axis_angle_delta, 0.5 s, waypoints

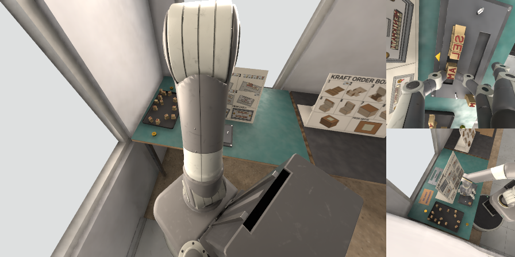R 318 -278 46, -6 6 -100, -69 72 8, 15, tips 0 -20 176, 30 101 174, 0 18 178, -30 94 176. Base. Head -42 54. Camera -6 107 679, 43 -40 -81, -68 -74 0

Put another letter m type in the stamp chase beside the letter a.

position: -1.4 -1.1 0.0; rotation: -0.45 0.74 -0.50 0.1; gripper: 0.1; thumb: 0.0 1.0 -0.4; index: 0.0 0.0 0.0; middle: 0.0 -1.4 -0.6; ring: 0.0 0.0 0.0
base: 0.0 0.0 0.0
